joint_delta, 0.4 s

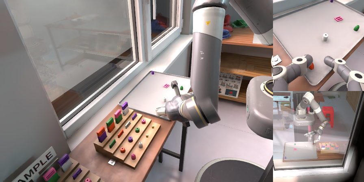R joints -7 39 46 136 126 -98 104, 447 107 47, 53 -61 -60, -74 -67 3, 23, tips 0 -24 176, 30 123 159, 0 22 178, -30 125 157. Torso joints 731. Camera 271 692 552, 40 -72 -56, -90 -44 -8

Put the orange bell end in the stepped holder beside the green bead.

R520484520565390533501501t500499500i500502498m500500500r500500500
